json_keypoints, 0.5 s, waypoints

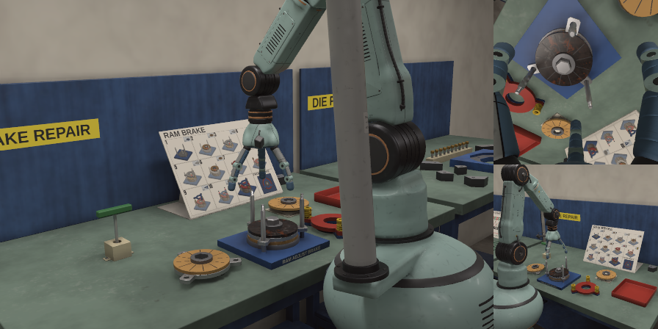R 326 -16 185, 0 1 -100, 99 14 0, 142, tips 0 -82 147, 71 41 147, -71 41 147. Base. Camera -452 895 491, 66 -72 -21, -74 -67 -3
{"arm": {"points": [326.8, -17.7, 305.2, 246.2, -27.5, 185.4, 406.6, -4.4, 185.1], "thumb": [0.0, -81.8, 146.6], "index": [71.1, 40.7, 147.2], "middle": [-71.3, 41.2, 147.0]}, "base": [0.0, 0.0, 0.000]}

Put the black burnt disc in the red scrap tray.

{"arm": {"points": [322.6, -53.4, 225.5, 242.0, -64.6, 105.9, 402.0, -41.8, 105.1], "thumb": [0.0, -81.3, 146.7], "index": [71.3, 41.1, 147.2], "middle": [-71.1, 41.2, 147.1]}, "base": [0.1, 0.0, 0.000]}
